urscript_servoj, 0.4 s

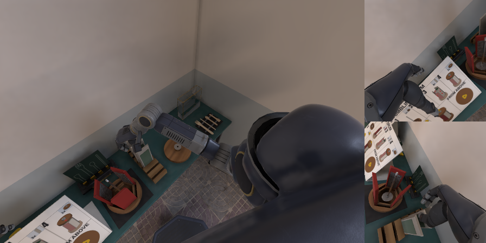R joints 31 29 -58 93 39 -73 -20, 480 -36 288, -1 1 -100, 61 79 1, 22, tips 15 28 124, 23 66 125, 6 65 125, -10 40 66, -21 39 59. L joints 18 3 31 125 26 -101 -38, 341 359 345, 0 0 -100, -100 -1 0, 96, tips 15 12 123, 21 -106 124, 4 -106 125, -13 -107 122, -28 -104 102. Torso joints 792. Base. Camera 95 -42 886, 50 -34 -79, -56 -83 0
servoj([0.5358, 0.5104, -1.0157, 1.6271, 0.6797, -1.2682, -0.3439]) # right
rq_move(196) # right
set_thumb([0.015, 0.028, 0.124]) # right
set_index([0.023, 0.066, 0.125]) # right
set_middle([0.006, 0.065, 0.125]) # right
set_ring([-0.010, 0.040, 0.066]) # right
set_little([-0.021, 0.039, 0.059]) # right
servoj([0.3201, 0.0563, 0.5379, 2.1841, 0.4542, -1.7572, -0.6603]) # left
rq_move(0) # left
set_thumb([0.015, 0.012, 0.123]) # left
set_index([0.021, -0.106, 0.124]) # left
set_middle([0.004, -0.106, 0.125]) # left
set_ring([-0.013, -0.107, 0.122]) # left
set_little([-0.028, -0.104, 0.102]) # left
set_torso([0.792])
set_base([0.000, 0.000, 0.0000])

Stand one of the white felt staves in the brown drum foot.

servoj([0.5448, 0.3850, -1.0120, 1.7201, 0.2742, -1.2759, 0.1194]) # right
rq_move(195) # right
set_middle([0.006, 0.066, 0.125]) # right
set_ring([-0.010, 0.040, 0.065]) # right
set_little([-0.022, 0.039, 0.059]) # right
set_base([0.000, 0.000, -0.0002])
